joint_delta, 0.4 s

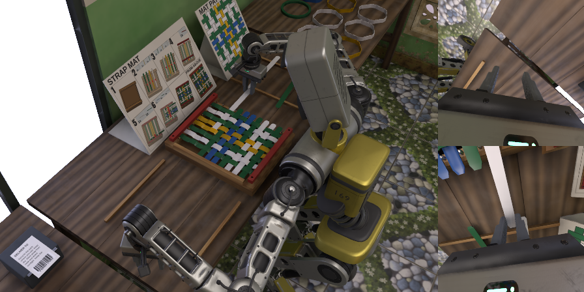R joints 90 51 -80 103 -87 100 -39, 441 -229 53, 0 0 -100, 100 3 0, 18. L joints 108 105 -83 104 92 -115 -62, 257 537 107, 0 0 -100, 88 48 0, 50. Torso joints 234. Base. Camera -202 878 1206, 38 -53 -76, -82 -58 0

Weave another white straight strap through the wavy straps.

R500484501501500499517496 B500500500
